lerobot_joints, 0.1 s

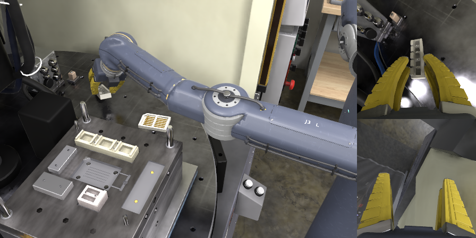R joints -4 136 -6 80 -78 108 134, 429 -639 344, 0 0 -100, 0 100 0, 110. L joints 89 -18 -81 26 -118 71 -44, 816 -231 66, 39 -39 -84, -88 -42 -22, 34. Camera 533 632 750, 3 -73 -69, -100 -4 0
{"right_j1.pos": -4.2, "right_j2.pos": 135.8, "right_j3.pos": -5.9, "right_j4.pos": 79.9, "right_j5.pos": -77.8, "right_j6.pos": 108.0, "right_j7.pos": 134.2, "right_grip.pos": 100, "left_j1.pos": 88.9, "left_j2.pos": -17.6, "left_j3.pos": -80.7, "left_j4.pos": 26.3, "left_j5.pos": -117.8, "left_j6.pos": 70.5, "left_j7.pos": -44.2, "left_grip.pos": 31}

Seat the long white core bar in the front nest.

{"right_j1.pos": -4.2, "right_j2.pos": 135.8, "right_j3.pos": -5.9, "right_j4.pos": 79.9, "right_j5.pos": -77.8, "right_j6.pos": 108.0, "right_j7.pos": 134.2, "right_grip.pos": 100, "left_j1.pos": 89.2, "left_j2.pos": -17.5, "left_j3.pos": -80.7, "left_j4.pos": 26.5, "left_j5.pos": -117.8, "left_j6.pos": 70.7, "left_j7.pos": -44.1, "left_grip.pos": 25}
